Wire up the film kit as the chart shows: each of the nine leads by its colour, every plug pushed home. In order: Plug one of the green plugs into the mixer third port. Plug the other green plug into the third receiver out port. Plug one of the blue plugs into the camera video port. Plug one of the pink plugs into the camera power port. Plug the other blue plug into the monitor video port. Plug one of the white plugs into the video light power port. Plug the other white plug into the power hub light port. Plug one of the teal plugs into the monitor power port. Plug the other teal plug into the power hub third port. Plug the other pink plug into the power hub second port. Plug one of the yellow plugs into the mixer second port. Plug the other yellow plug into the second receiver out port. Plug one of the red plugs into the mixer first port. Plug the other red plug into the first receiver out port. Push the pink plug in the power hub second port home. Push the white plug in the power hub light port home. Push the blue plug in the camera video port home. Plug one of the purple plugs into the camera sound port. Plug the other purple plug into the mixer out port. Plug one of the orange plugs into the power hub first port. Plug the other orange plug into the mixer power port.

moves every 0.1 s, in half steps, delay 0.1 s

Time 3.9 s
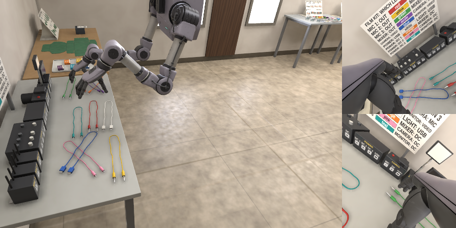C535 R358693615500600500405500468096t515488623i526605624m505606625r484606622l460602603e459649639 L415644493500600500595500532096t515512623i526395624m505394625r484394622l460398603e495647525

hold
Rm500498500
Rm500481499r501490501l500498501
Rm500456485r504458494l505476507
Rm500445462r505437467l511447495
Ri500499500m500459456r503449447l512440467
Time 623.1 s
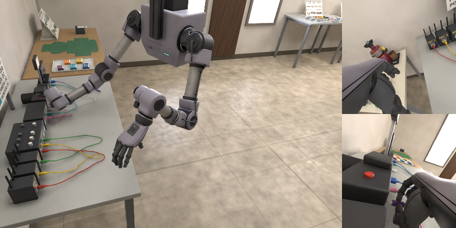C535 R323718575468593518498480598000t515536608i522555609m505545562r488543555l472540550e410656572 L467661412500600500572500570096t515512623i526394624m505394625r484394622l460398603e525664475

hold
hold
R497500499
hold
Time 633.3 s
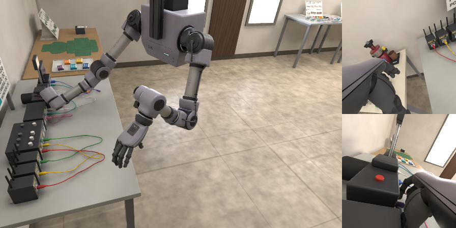C535 R319717573468593518498480598006t515530609i522561609m505543572r489541562l473539556e406651568 L467661412500600500572500570096t515512623i526394624m505394625r484394622l460398603e525664475

Rl500499502
hold
hold
R505498504
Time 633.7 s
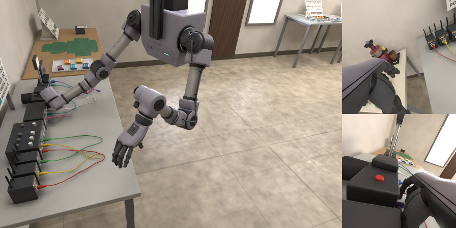C535 R319717573468593518498480598006t515531609i522561610m505543574r489540566l473538559e406651568 L467661412500600500572500570096t515512623i526394624m505394625r484394622l460398603e525664475

R510492506
R514478508
R517464509
R516458507500496500500
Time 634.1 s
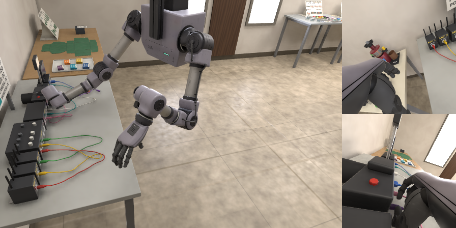C535 R322713574468593518498480598006t515531609i522561610m505543574r489540566l473538559e410656573 L467661412500600500572500570096t515512623i526394624m505394625r484394622l460398603e525664475

R517460506497488502500
R517468506494480501500
R517478506493472500500
R515484503495468499500
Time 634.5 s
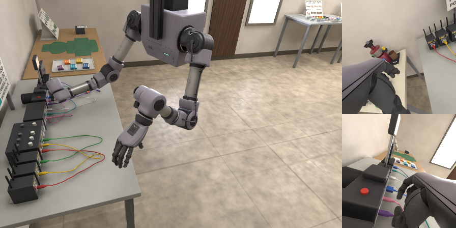C535 R325705575466593509484484597006t515531609i522561610m505543574r489540566l473538559e418663584 L467661412500600500572500570096t515512623i526394624m505394625r484394622l460398603e525664475

R514486501496466498500
R514490501500466496500
R512494500502468492500
R509498499504468491500
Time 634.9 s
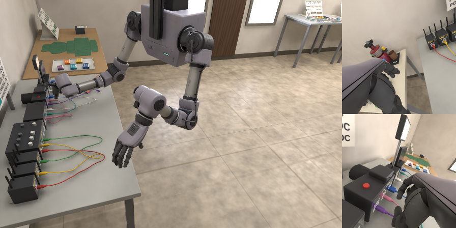C535 R329703575468595500460486591006t515531609i522561610m505543574r489540566l473538559e424666594 L467661412500600500572500570096t515512623i526394624m505394625r484394622l460398603e525664475

R506498499505468488500
R508500502505470488500
R508498502505470488500
R510500501505468488500
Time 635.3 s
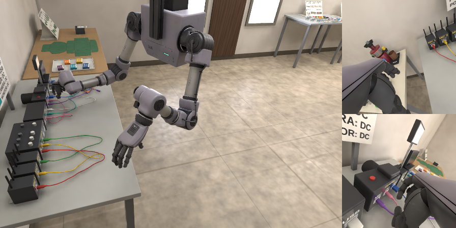C535 R331703575477597497439487578006t515531609i522561610m505543574r489540566l473538559e426667600 L467661412500600500572500570096t515512623i526394624m505394625r484394622l460398603e525664475

R509500499502468487500
R507500500500468488500
R506500503501468490500
R506500503501468490500
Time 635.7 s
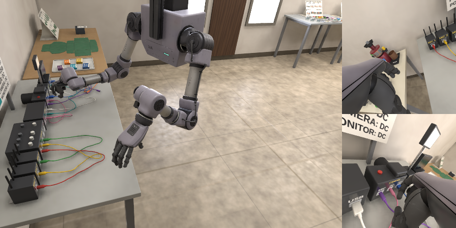C535 R333703575486599495421492560006t515531609i522561610m505543574r489540566l473538559e427666608 L467661412500600500572500570096t515512623i526394624m505394625r484394622l460398603e525664475

R508500502498468489500
R505500501497468490500
R505500501498468492500
R505502501495466491500
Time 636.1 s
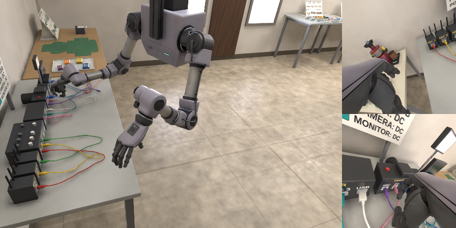C535 R334703575495600492408499540006t515531609i522561610m505543574r489540566l473538559e427664617 L467661412500600500572500570096t515512623i526394624m505394625r484394622l460398603e525664475

R505502501493468492500
R504502502491468493500
R505502501490468494500
R505502501488468495500
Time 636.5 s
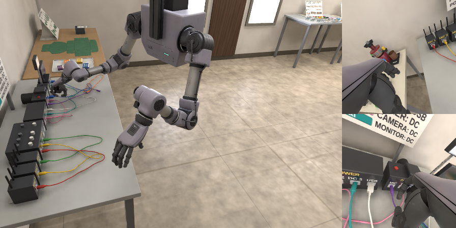C535 R336704575503599486401505516006t515531609i522561610m505543574r489540566l473538559e425658629 L467661412500600500572500570096t515512623i526394624m505394625r484394622l460398603e525664475

R505502501486468496500
R504504502485470497500
R502504503482472497500
R502504503483476498500
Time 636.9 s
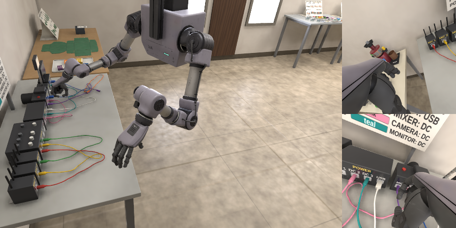C535 R337705575509597478400508495006t515531609i522561610m505543574r489540566l473538559e422652638 L467661412500600500572500570096t515512623i526394624m505394625r484394622l460398603e525664475

R502504503484480500500
R502504503487486501500
R500502504489490502500
hold
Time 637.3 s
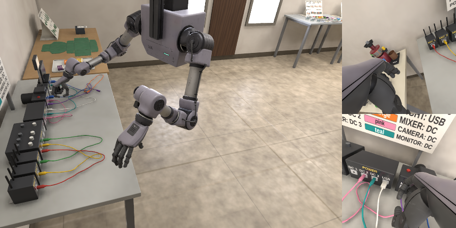C535 R338705575512594468402506480006t515531609i522561610m505543574r489540566l473538559e420644646 L467661412500600500572500570096t515512623i526394624m505394625r484394622l460398603e525664475

R500500500
R502500499499500498500
hold
hold
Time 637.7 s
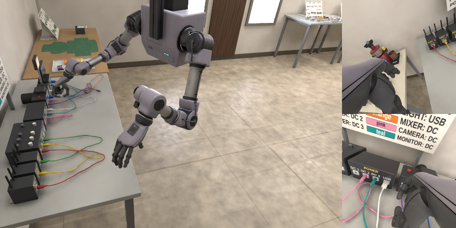C535 R338705575513594468402506479006t515531609i522561610m505543574r489540566l473538559e420643646 L467661412500600500572500570096t515512623i526394624m505394625r484394622l460398603e525664475

B500500499
B499502492
B497506478
R500500500 B495510461
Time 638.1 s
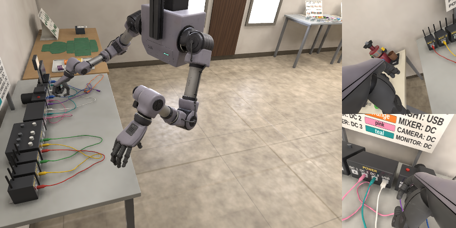C535 R339705580512594467402506482006t515531609i522561610m505543574r489540566l473538559e423643648 L463661413500600500574500568096t515512623i526394624m505394625r484394622l460398603e523664474

B493513448
B492516438
B491518433
B491518430
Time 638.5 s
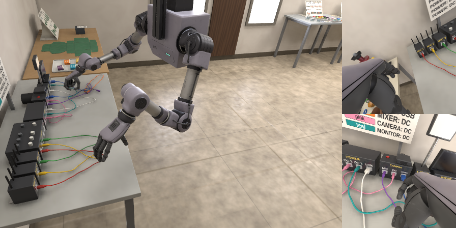C535 R352705606506594466400506500006t515531609i522561610m505543574r489540566l473538559e447643659 L445661419500600500584500554096t515512623i526394624m505394625r484394622l460398603e515664470

B491517432
B492516439
B493513449
B495510463
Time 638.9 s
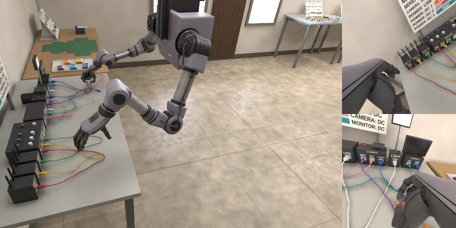C535 R371705631499594465402506518006t515531609i522561610m505543574r489540566l473538559e473643665 L427661430500600500593500537096t515512623i526394624m505394625r484394622l460398603e505664467

B497506479
hold
hold
hold
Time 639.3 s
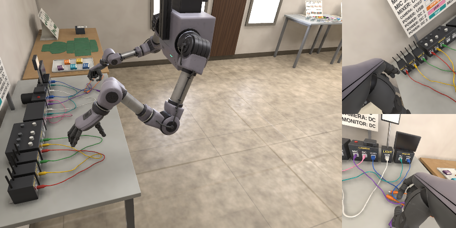C535 R375705635498594465403506522006t515531609i522561610m505543574r489540566l473538559e479643665 L424661432500600500594500533096t515512623i526394624m505394625r484394622l460398603e503664466

hold
hold
R500500500501496497500t500498500i500503500
R500500500501492495500t500496500i500505500
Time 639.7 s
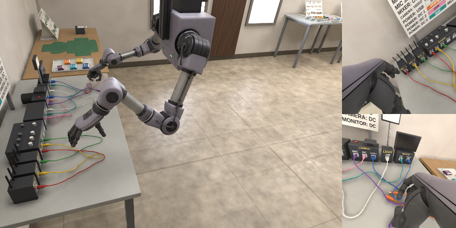C535 R375705635499594465402507521006t515531609i522562610m505543574r489540566l473538559e478643665 L424661432500600500594500534096t515512623i526394624m505394625r484394622l460398603e503664466

R498500501500486493500
R500500500500480488500
R500500500502476487500
R498500501502472487500
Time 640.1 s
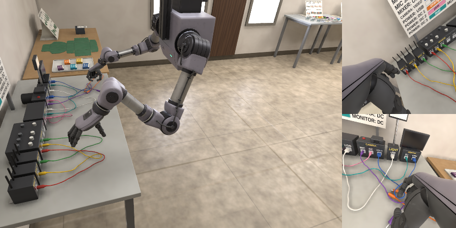C535 R375705635511594467401514507012t515527609i523566610m505543574r489540566l473538559e474642665 L424661432500600500594500534096t515512623i526394624m505394625r484394622l460398603e503664466

R500502500500470488500
R500502500498470489500
R500502500498470492500
R499502498496470493500
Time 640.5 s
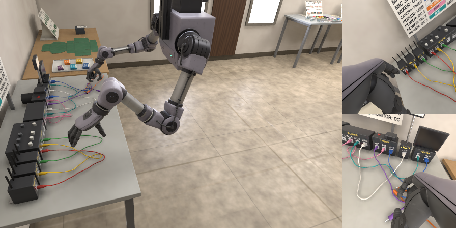C535 R376706635525592470403521485012t515527609i523566610m505543574r489540566l473538559e467642663 L424661432500600500594500534096t515512623i526394624m505394625r484394622l460398603e503664466

R500502500495470496500
R500502500495470496500
R502504499495470499500
R502506499494470501500
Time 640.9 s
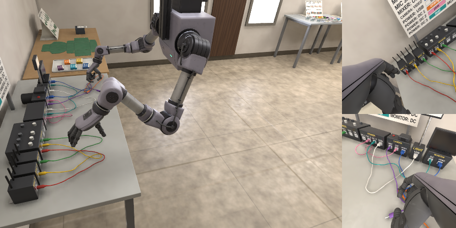C535 R376706635534590473410523463012t515527609i523566610m505543574r489540566l473538559e461642660 L424661432500600500594500534096t515512623i526394624m505394625r484394622l460398603e503664466

R503508501495470503500
R503508501493470504500
R502512499493470509500
R502516499493472511500
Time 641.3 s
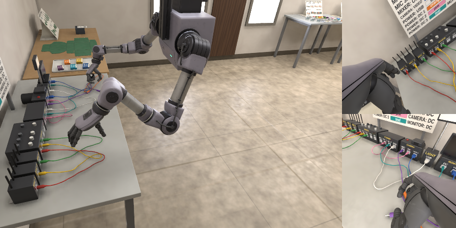C535 R377708635536591477420517442012t515527609i523566610m505543574r489540566l473538559e457643656 L424661432500600500594500533096t515512623i526394624m505394625r484394622l460398603e503664466

R503522501495474515500
R503526501498480517500
R503536501499488514500
R504542500500494507500
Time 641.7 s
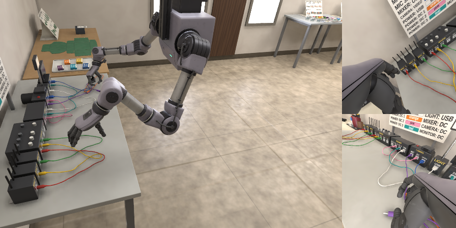C535 R377715635529593479429507430012t515527609i523566610m505543574r489540566l473538559e456645654 L424661433500600500594500533096t515512623i526394624m505394625r484394622l460398603e503664466

R502534499
R498524501
R499512503
R500504500
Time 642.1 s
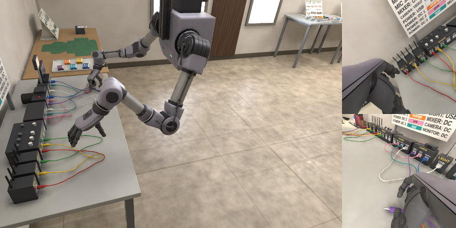C535 R377720635528594479429506430012t515527609i523566610m505543574r489540566l473538559e454647650 L424661432500600500594500534096t515512623i526394624m505394625r484394622l460398603e503664466

hold
hold
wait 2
R501502502
R502508503
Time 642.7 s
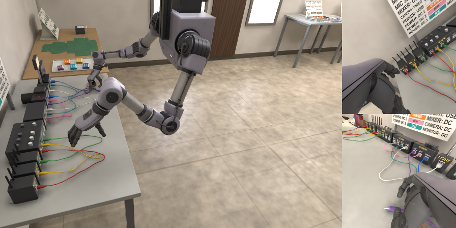C535 R377720635528594480429506430012t515527609i523566610m505543574r489540566l473538559e454647650 L424661432500600500594500533096t515512623i526394624m505394625r484394622l460398603e503664466

R502510503
R504510502
R502510503
R502512503
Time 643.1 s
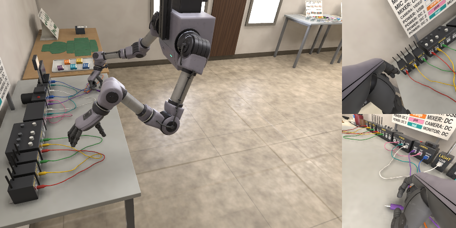C535 R378723636528594480429506430012t515527609i523566610m505543574r489540566l473538559e453648649 L424661432500600500594500533096t515512623i526394624m505394625r484394622l460398603e503664466

R502510503
R499508503
hold
R499504498
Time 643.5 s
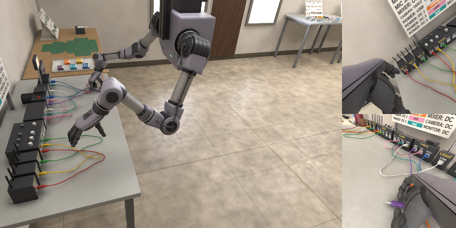C535 R378724637528594479429506430012t515527609i523566610m505543574r489540566l473538559e453648648 L424661432500600500594500534096t515512623i526394624m505394625r484394622l460398603e503664466

hold
R500504500
R501504502
R500504500
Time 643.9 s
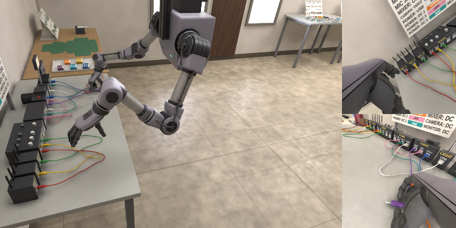C535 R378725637528594480429506430012t515527609i523566610m505543574r489540566l473538559e452648648 L424661432500600500594500533096t515512623i526394624m505394625r484394622l460398603e503664466

R500504500
R500504500
R500504500
hold
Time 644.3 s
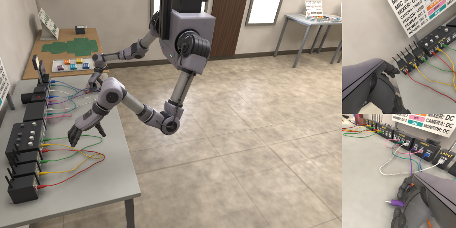C535 R378726637528594480429506430012t515527609i523566610m505543574r489540566l473538559e452648647 L424661432500600500594500533096t515512623i526394624m505394625r484394622l460398603e503664466

R499502498
R499502498
R499504498
R498504501
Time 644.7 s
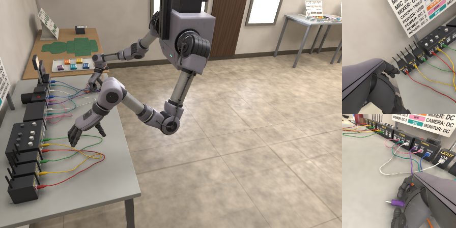C535 R378727636528594480429506430012t515527609i523566610m505543574r489540566l473538559e451648646 L424661432500600500594500533096t515512623i526394624m505394625r484394622l460398603e503664466

hold
R498502501
R500504500
R500504500t500500499
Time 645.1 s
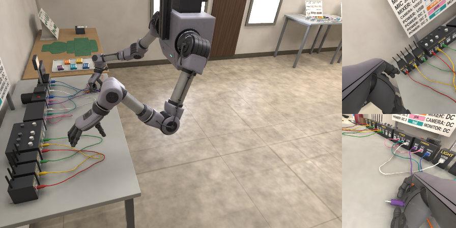C535 R378727636528594480429506430012t516527609i523566610m505543574r489540566l473538559e450648646 L424661432500600500594500533096t515512623i526394624m505394625r484394622l460398603e503664466

R500500500
hold
hold
Rt500500501
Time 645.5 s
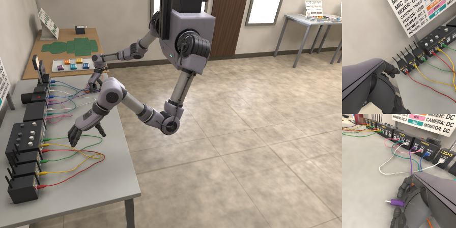C535 R378727636528594480429506430012t516527609i523566610m505543574r489540566l473538559e450648646 L424661432500600500594500533096t515512623i526394624m505394625r484394622l460398603e503664466

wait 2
Rt500503500i500496500
Rt500505500i500495500
Ri500495500
Ri500495500
R500502500t500502500i500495500
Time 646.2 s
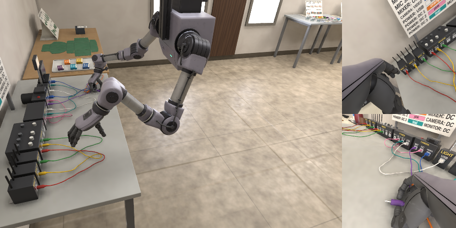C535 R378727636528594480429506430005t516531609i522561610m505543574r489540566l473538559e450648646 L424661432500600500594500533096t515512623i526394624m505394625r484394622l460398603e503664466

Ri500495500
Rt499503500i499495500
Rt500499500i500499499
Rt500503499i500496498m500500499r500500499l500500499
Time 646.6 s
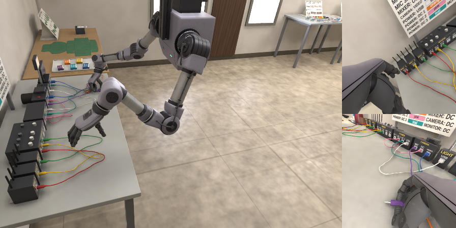C535 R377727636528594480429506430002t516532608i522556610m505543574r489540566l473538559e450648646 L424661432500600500594500533096t515512623i526394624m505394625r484394622l460398603e503664466

Rt500505498i499495497m500500497r500500497l500500497
hold
Rm500500497r500500497
Rm500500497r500500497l500500498
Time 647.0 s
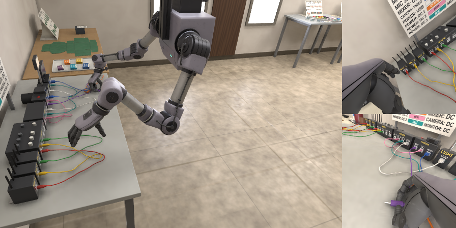C535 R378727636528594480429506430001t516533608i522555609m505543572r489540563l473538556e450648646 L424661432500600500594500533096t515512623i526394624m505394625r484394622l460398603e503664466

Rm500500497l500500498
R500502500m500500497r500500497l500500498
hold
Rm500500497r500501497l500501498
